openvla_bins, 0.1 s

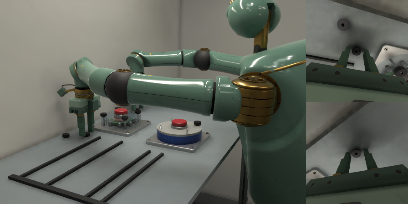R -70 21 1418, 0 97 23, 73 -16 67, 36. L -230 99 1095, 0 97 23, 46 -21 87, 36. Base. Camera 1195, 0 -97 -24

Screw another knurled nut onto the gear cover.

128 129 128 128 128 128 83 128 130 128 128 128 128 84 128 128 128
